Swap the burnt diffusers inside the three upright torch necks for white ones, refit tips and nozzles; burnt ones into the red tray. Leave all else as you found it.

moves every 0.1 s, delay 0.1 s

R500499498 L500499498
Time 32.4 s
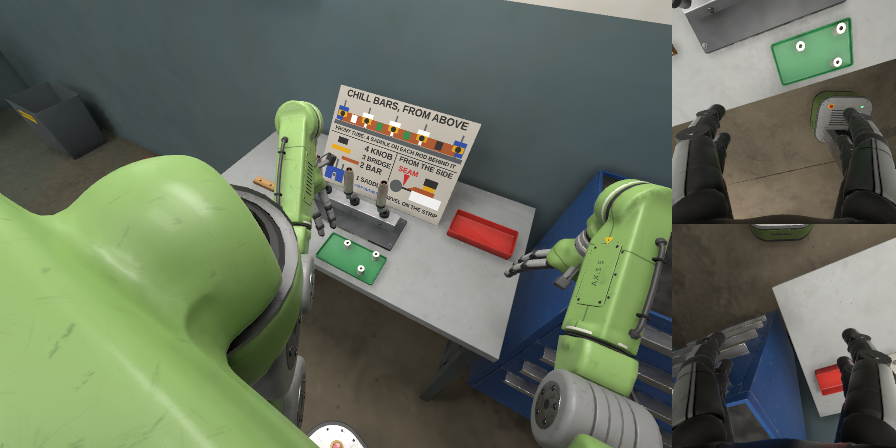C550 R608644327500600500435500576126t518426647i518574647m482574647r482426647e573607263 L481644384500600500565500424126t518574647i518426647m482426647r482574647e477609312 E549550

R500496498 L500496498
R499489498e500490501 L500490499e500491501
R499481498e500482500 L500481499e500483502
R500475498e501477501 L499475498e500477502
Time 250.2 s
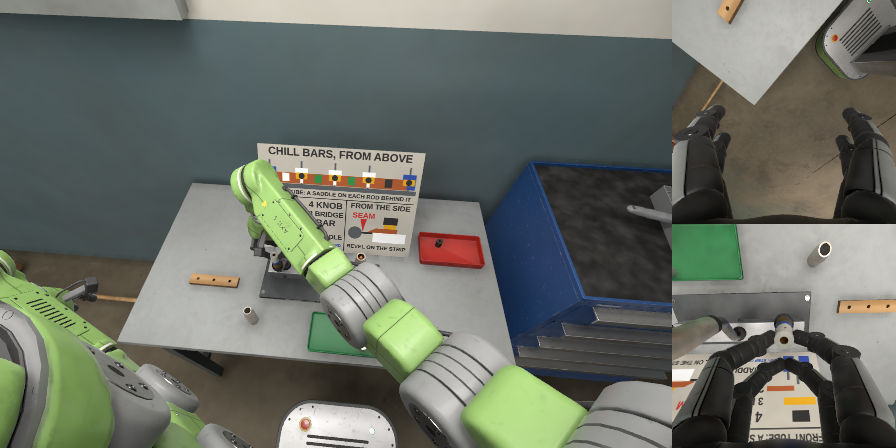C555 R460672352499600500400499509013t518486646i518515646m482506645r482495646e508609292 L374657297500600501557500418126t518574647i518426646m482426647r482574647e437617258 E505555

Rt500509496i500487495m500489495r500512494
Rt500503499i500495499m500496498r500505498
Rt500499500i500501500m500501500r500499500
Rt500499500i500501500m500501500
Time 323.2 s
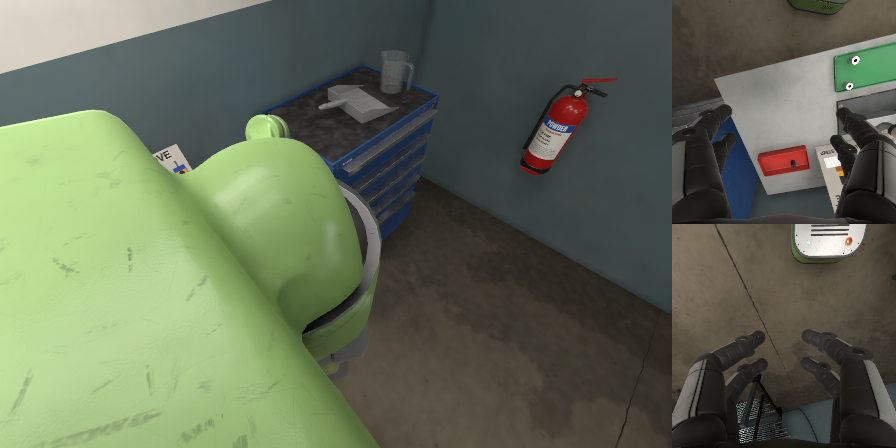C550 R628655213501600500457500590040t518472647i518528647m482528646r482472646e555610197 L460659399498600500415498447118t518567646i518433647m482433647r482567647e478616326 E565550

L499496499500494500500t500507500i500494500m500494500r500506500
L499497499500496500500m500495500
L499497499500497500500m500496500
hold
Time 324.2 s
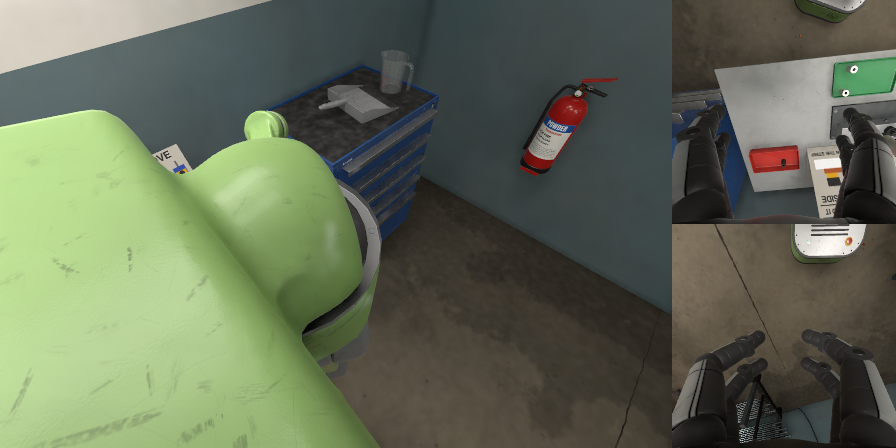C550 R628655213501600500457500590040t518472647i518528647m482528646r482472646e555610197 L460657399498600499421498439126t518574646i518426647m482426647r482574647e478616327 E565550

L499499498
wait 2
L502500498
L506501498501499500500
L511502497
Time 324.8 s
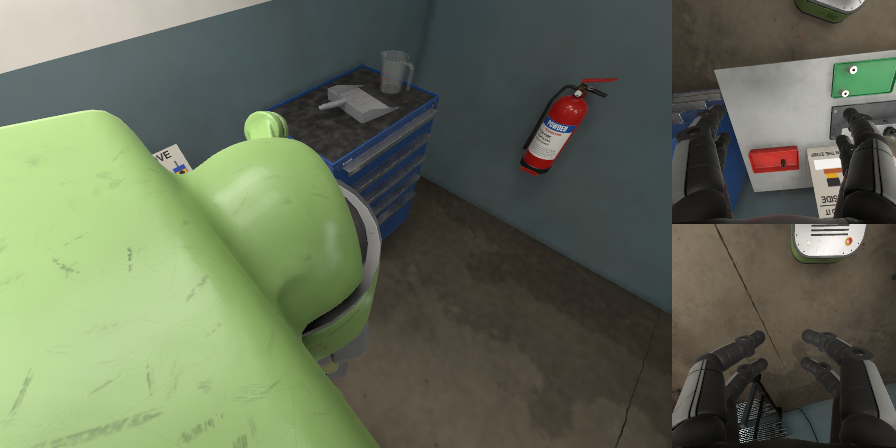C550 R628655213501600500457500590040t518472647i518528647m482528646r482472646e555610197 L460657398498600499421498439126t518574646i518426647m482426647r482574647e478616326 E565550

L517504495500498499500
L525507494
L531509494500497500500
L536509494500496500500
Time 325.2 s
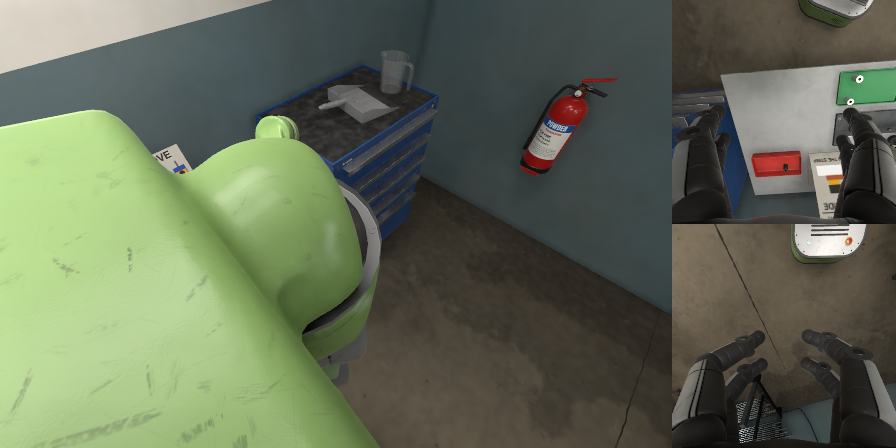C550 R628655213501600500457500590040t518472647i518528647m482528646r482472646e555610197 L468659397499600500423499437126t518574646i518426647m482426647r482574647e481618324 E565550

L539510493500496499500
L540512493500497499500
L540514493500496499500
L539514492501496499500
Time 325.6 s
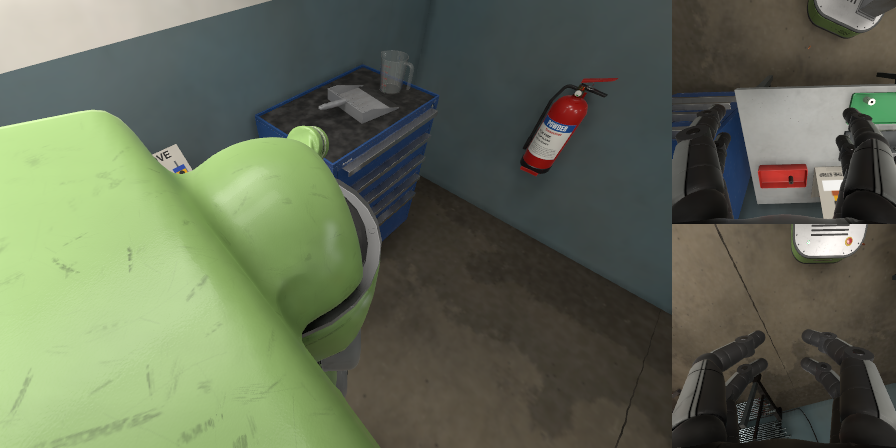C550 R628655213501600500457500590040t518472647i518528647m482528646r482472646e555610197 L484665395499600499426498432126t518574646i518426647m482426647r482574647e487623321 E565550

L538515490501496499500
L538515487500496499500
L537515484500497499500
L535516483500497499500
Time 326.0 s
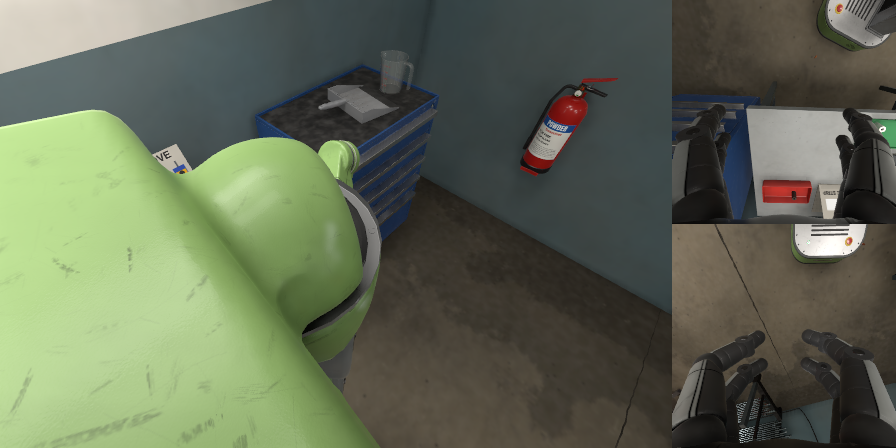C550 R628655213501600500457500590040t518472647i518528647m482528646r482472646e555610197 L502671391499600500431499428126t518574646i518426647m482426647r482574647e493628317 E565550

L533517483500496499500
L533517481501496499500
L532517480501496499500
L532518479500496499500
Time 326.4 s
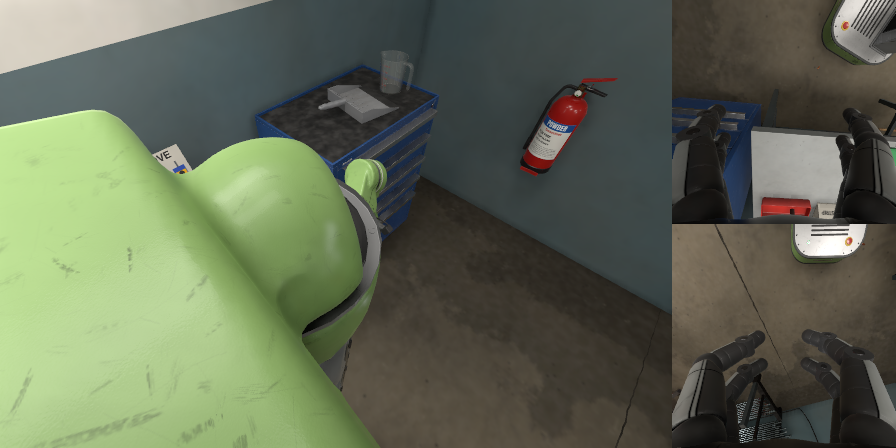C550 R628655213501600500457500590040t518472647i518528647m482528646r482472646e554610197 L517679384499600500435500424126t518574646i518426647m482426647r482574647e497633311 E565550

L531519479500496499500
L529518481500497499500
L526515483500497499500
L522512486
